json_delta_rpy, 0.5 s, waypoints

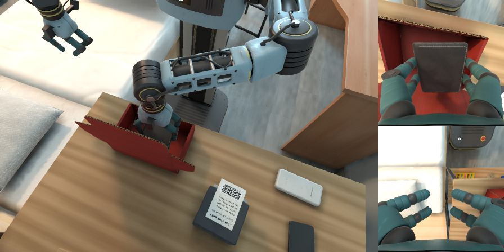R 381 -311 165, 0 -1 -100, 0 100 -1, 32, tips 19 -25 109, 19 24 109, -19 24 109, -19 -24 109. L 513 44 116, -1 1 -100, -17 98 1, 83, tips 19 49 131, 19 -50 132, -19 -50 132, -19 50 132. Base. Camera 759 211 699, -44 -13 -89, -36 93 4

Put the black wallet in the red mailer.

{"right": {"position": {"x": -0.1, "y": 1.3, "z": 0.0}, "thumb": {"thumb_x": 0.0, "thumb_y": -0.1, "thumb_z": 0.0}, "index": {"index_x": 0.0, "index_y": -0.3, "index_z": -0.7}, "middle": {"middle_x": 0.0, "middle_y": -0.4, "middle_z": -0.7}, "ring": {"ring_x": 0.0, "ring_y": 0.0, "ring_z": -0.1}}, "left": {"position": {"x": 2.9, "y": -26.2, "z": -0.6}, "rotation": {"roll": -0.3, "pitch": -0.2, "yaw": -9.0}, "grip": 0.61, "thumb": {"thumb_x": 0.0, "thumb_y": -12.7, "thumb_z": 1.1}, "index": {"index_x": 0.0, "index_y": 20.9, "index_z": 0.0}, "middle": {"middle_x": 0.0, "middle_y": 20.9, "middle_z": 0.0}, "ring": {"ring_x": 0.0, "ring_y": -20.8, "ring_z": 0.0}}, "base": {"forward": 0.0, "left": -0.1, "turn_left": 0.0}}
